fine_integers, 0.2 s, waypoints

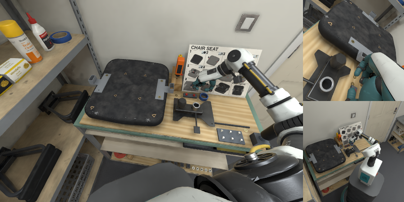R 426 -446 177, 1 0 -100, 54 84 1, 16, tips 17 25 106, 17 68 108, 6 44 74, -10 40 66, -22 39 59. Base. Head -20 50. Camera 71 -35 677, 59 -21 -78, -34 -94 0
42602,-44550,17747,8739,30119,60,1551,1660,2541,10606,1708,6828,10758,615,4354,7399,-987,3999,6586,-2154,3909,5942,0,0,0,-3480,8734

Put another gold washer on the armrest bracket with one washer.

42459,-44544,17792,8741,30133,28,1541,1668,2535,10599,1700,6891,10757,626,4381,7330,-990,4009,6515,-2141,3909,5947,-1755,-1483,-449,-3474,8734
